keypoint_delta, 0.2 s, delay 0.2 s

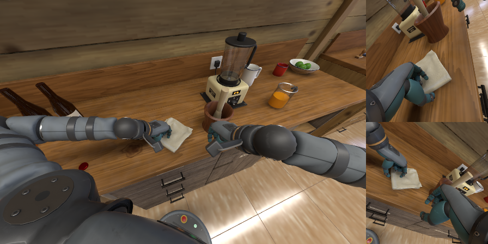R 102 377 218, -11 99 3, -22 -5 97, 13, tips 15 27 124, 15 66 126, 7 43 74, -10 40 66, -21 39 60. L -84 467 290, 2 100 2, -59 3 -80, 25, tips 15 -19 125, 15 -75 126, 6 -43 74, -10 -41 66, -22 -39 59. Camera 489, 0 76 65, 100 0 0

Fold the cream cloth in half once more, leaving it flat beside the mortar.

R500500500501500495499500504t500500500i500500500m500500500r500500500l500500500 L500508499497501497502501504t500500500i501499499m500500500l500500500
